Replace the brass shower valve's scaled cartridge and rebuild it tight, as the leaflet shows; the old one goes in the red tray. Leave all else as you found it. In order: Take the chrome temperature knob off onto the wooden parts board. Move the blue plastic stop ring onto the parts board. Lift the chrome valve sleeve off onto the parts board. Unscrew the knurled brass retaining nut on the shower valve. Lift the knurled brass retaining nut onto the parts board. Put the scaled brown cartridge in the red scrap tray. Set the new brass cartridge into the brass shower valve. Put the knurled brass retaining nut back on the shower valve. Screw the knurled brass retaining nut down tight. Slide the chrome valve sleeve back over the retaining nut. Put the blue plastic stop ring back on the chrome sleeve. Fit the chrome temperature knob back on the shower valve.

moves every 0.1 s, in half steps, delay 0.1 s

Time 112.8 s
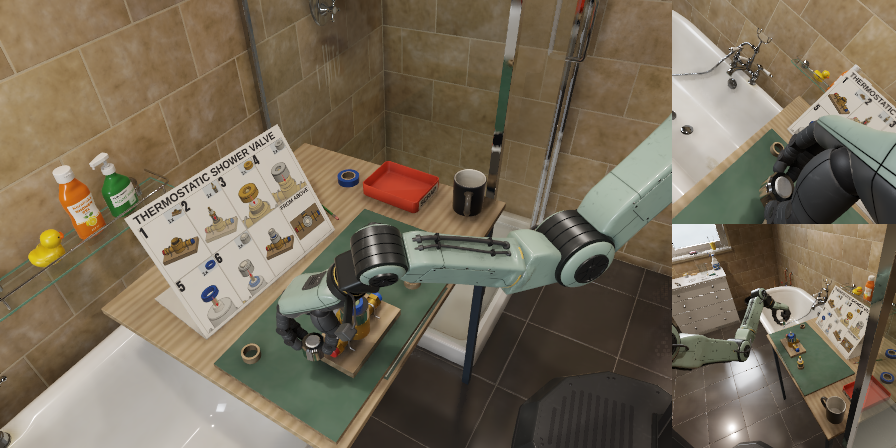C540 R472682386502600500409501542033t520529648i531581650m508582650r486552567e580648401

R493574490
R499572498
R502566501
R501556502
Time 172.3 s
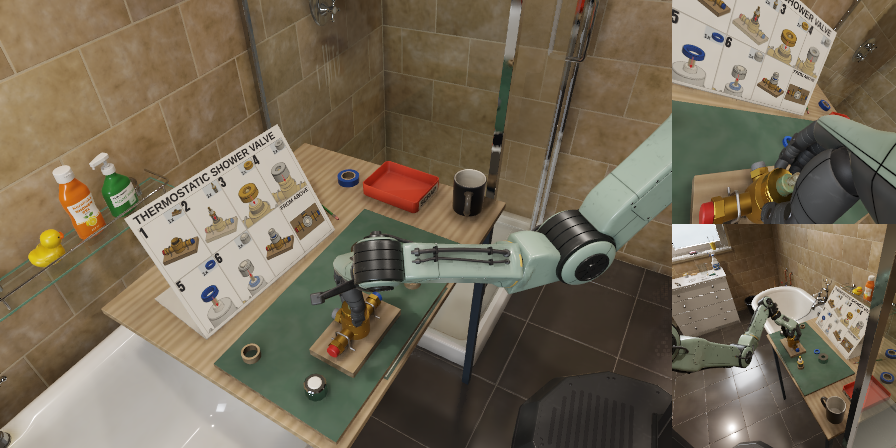C540 R491692415501600499477501597040t523526648i531585650m508584650r486551567e584652406

R500500500500488500500
R500500500500488500500
hold
hold
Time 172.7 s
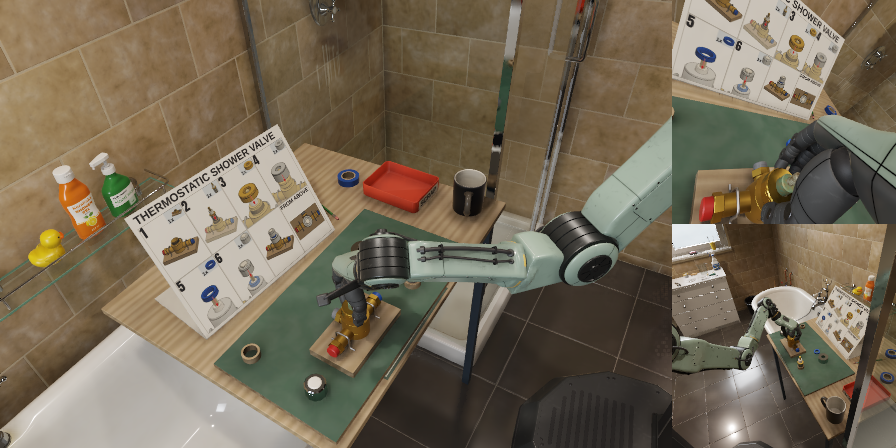C540 R491692415501600499469501595040t523526648i531585650m508584650r486551567e585654406

R500500500500492500500t495535488
R500500500500488500500
R500500500500488500500
R500500500500488500500
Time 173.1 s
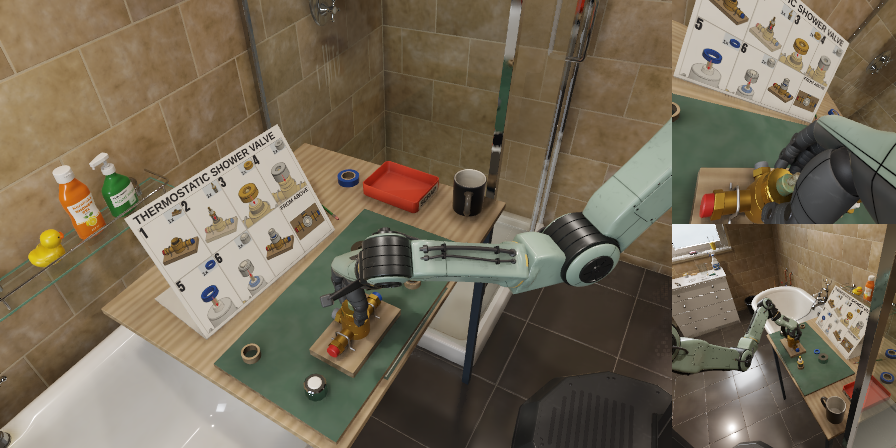C540 R490692415501600499465501594040t522526648i531585650m508585650r486551567e586654407

hold
hold
R500500500500488500500
R502498501500476500500
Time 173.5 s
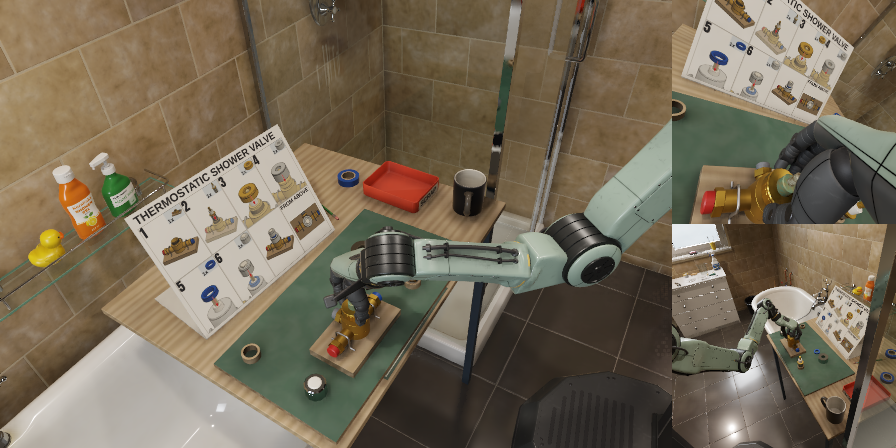C540 R490692415501600499460501592040t520526648i531584650m508585650r486551567e587655407

R502498501500462500500
R502500501500448500500
R502500501499434502500
R504500501499426502500
